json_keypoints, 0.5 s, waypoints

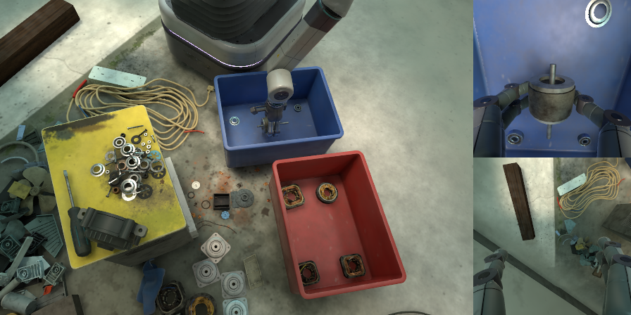R 692 -393 675, 0 0 -100, 0 100 0, 126, tips 0 -75 146, 12 74 147, -12 74 147. L 285 385 57, 0 0 -100, -70 -71 0, 51, tips 0 33 145, 12 -35 146, -12 -35 146. Camera 850 593 1037, -36 -21 -91, -59 81 4
{"right": {"points": [691.8, -393.1, 795.3, 691.5, -466.3, 675.4, 691.5, -320.2, 675.3], "thumb": [0.0, -74.9, 145.6], "index": [11.5, 73.6, 146.7], "middle": [-11.5, 73.6, 146.7]}, "left": {"points": [285.5, 384.7, 177.4, 260.4, 359.5, 57.4, 310.2, 410.1, 57.4], "thumb": [0.0, 33.2, 145.2], "index": [11.5, -35.2, 146.2], "middle": [-11.5, -34.6, 146.2]}}

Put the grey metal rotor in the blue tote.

{"right": {"points": [691.6, -393.3, 795.4, 691.4, -466.4, 675.5, 691.4, -320.3, 675.4]}, "left": {"points": [286.0, 384.4, 165.8, 266.3, 364.7, 45.7, 305.6, 404.6, 45.8], "thumb": [0.0, 4.6, 135.4], "index": [11.5, -11.4, 139.4], "middle": [-11.5, -10.0, 140.2]}}
